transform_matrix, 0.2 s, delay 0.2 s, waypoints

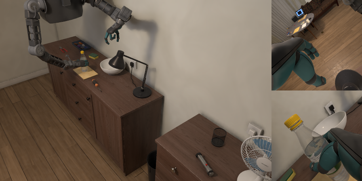R -6 138 929, -62 72 -32, 76 65 1, 36, tips 15 21 123, 20 71 124, 5 74 124, -13 80 121. L 599 93 1355, 1 -1 -100, 15 99 0, 62, tips 15 -8 124, 24 -85 125, 6 -85 125, -10 -40 66. Base. Camera 2037 -840 2107, -64 51 -57, 63 78 0
right matrix: -0.215 0.757 -0.618 -0.006 0.234 0.654 0.719 0.138 0.948 0.010 -0.318 0.929; gripper: 0.036; thumb: 0.015 0.021 0.123; index: 0.020 0.071 0.124; middle: 0.005 0.074 0.124; ring: -0.013 0.080 0.121
left matrix: -0.989 0.148 0.006 0.599 0.148 0.989 -0.005 0.093 -0.007 -0.004 -1.000 1.355; gripper: 0.062; thumb: 0.015 -0.008 0.124; index: 0.024 -0.085 0.125; middle: 0.006 -0.085 0.125; ring: -0.010 -0.040 0.066
base: 0.000 0.000 0.000

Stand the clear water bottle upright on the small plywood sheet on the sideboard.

right matrix: -0.217 0.757 -0.617 -0.005 0.237 0.654 0.719 0.139 0.947 0.010 -0.321 0.920; gripper: 0.021; thumb: 0.019 0.058 0.111; index: 0.020 0.051 0.119; middle: 0.004 0.064 0.121; ring: -0.011 0.070 0.119
left matrix: -0.988 0.153 0.006 0.599 0.153 0.988 -0.010 0.093 -0.008 -0.009 -1.000 1.355; gripper: 0.063; middle: 0.006 -0.086 0.125
base: -0.001 0.000 0.000
